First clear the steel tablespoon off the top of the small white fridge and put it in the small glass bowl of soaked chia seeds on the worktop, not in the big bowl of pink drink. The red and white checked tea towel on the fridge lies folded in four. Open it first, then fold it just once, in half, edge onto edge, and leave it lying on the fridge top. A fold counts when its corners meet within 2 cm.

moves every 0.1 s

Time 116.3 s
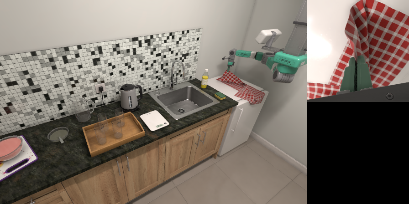C534 R725709719499600500540500592002e787648657

R521494541503520501500e487496502
R522503540505520502500
R521514539506519502500
R520522538507518503500
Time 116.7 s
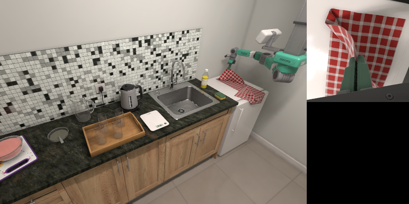C534 R734711734497600506563497577002e782649658

R518528536507517505500
R519532535509517507500
R517535532509515510500
R515538529510513512500
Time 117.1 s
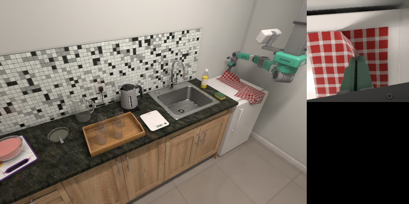C534 R741724748489598517579498561002e780657658

R513538525510510514500
R512538522510508515500e516527494
R510535519510507515500
R508531516509506513500
